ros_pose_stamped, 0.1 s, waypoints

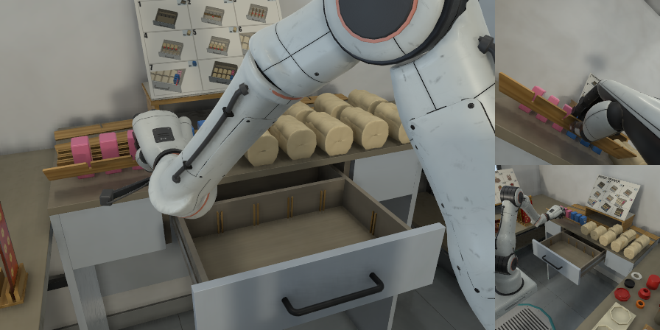R 758 269 208, 77 2 -64, 64 -2 77, 0, tips 21 56 176, 33 75 179, 9 76 177, -14 60 80, -31 59 72. Base. Camera -82 334 583, 85 -29 -44, -33 -94 -1
pose: {position: {x: 0.7584, y: 0.2688, z: 0.2078}, orientation: {x: 0.643, y: 0.638, z: 0.308, w: 0.292}}
gripper: {position: 0.0000}
thumb: {thumb_x: 0.0208, thumb_y: 0.0565, thumb_z: 0.1764}
index: {index_x: 0.0334, index_y: 0.0751, index_z: 0.1787}
middle: {middle_x: 0.0088, middle_y: 0.0762, middle_z: 0.1775}
ring: {ring_x: -0.0143, ring_y: 0.0600, ring_z: 0.0799}
little: {little_x: -0.0310, little_y: 0.0595, little_z: 0.0721}
base: {forward: 0.0000, left: 0.0000, turn_left: 0.000}

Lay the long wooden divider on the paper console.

pose: {position: {x: 0.7630, y: 0.2678, z: 0.2025}, orientation: {x: 0.646, y: 0.639, z: 0.303, w: 0.287}}
gripper: {position: 0.0001}
thumb: {thumb_x: 0.0243, thumb_y: 0.0828, thumb_z: 0.1660}
index: {index_x: 0.0298, index_y: 0.0598, index_z: 0.1726}
middle: {middle_x: 0.0078, middle_y: 0.0641, middle_z: 0.1714}
ring: {ring_x: -0.0146, ring_y: 0.0604, ring_z: 0.0798}
little: {little_x: -0.0305, little_y: 0.0594, little_z: 0.0719}
base: {forward: -0.0006, left: 0.0000, turn_left: 0.000}
